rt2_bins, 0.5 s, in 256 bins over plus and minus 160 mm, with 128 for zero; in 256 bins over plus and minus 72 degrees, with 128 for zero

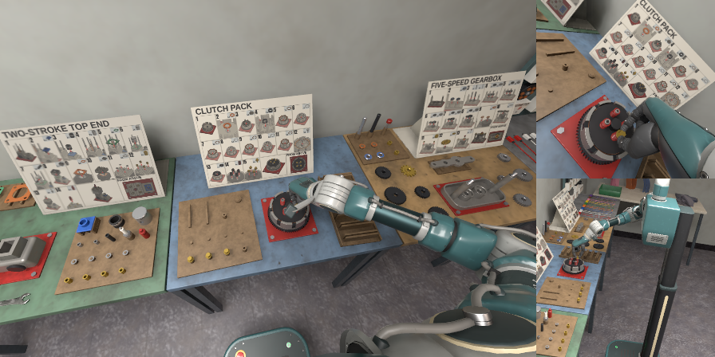R 468 -177 903, 0 -1 -100, 96 26 0, 1, tips 14 36 124, 16 57 125, 7 45 63, -10 42 56, -22 42 51. Base. Head -11 53. Camera 125 -20 1529, 59 -11 -80, -19 -98 0

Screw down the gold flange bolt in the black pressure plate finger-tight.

0 129 128 129 130 128 24 254 128 128 128 128 128 128 128 128 128 128 129 127 128 128 128 128 128 128 128 128
